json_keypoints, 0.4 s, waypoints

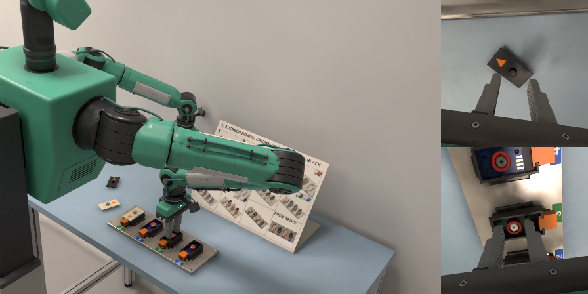R 329 -210 50, 0 0 -100, -100 0 0, 27. L 703 56 59, 0 1 -100, -22 -97 -1, 35. Base. Camera -720 -1057 1126, 72 48 -49, 59 -80 8
{"right": {"points": [328.9, -210.7, 170.1, 352.6, -210.4, 50.2, 305.5, -210.4, 50.1]}, "left": {"points": [702.9, 55.6, 179.0, 697.2, 29.6, 58.8, 709.5, 83.4, 59.3]}, "base": [0.0, 0.0, 0.000]}

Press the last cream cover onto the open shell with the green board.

{"right": {"points": [330.0, -127.8, 202.4, 357.6, -125.7, 82.4, 302.6, -129.3, 82.4]}, "left": {"points": [702.9, 55.9, 179.0, 697.2, 29.8, 58.8, 709.5, 83.7, 59.2]}, "base": [0.0, 0.1, 0.000]}
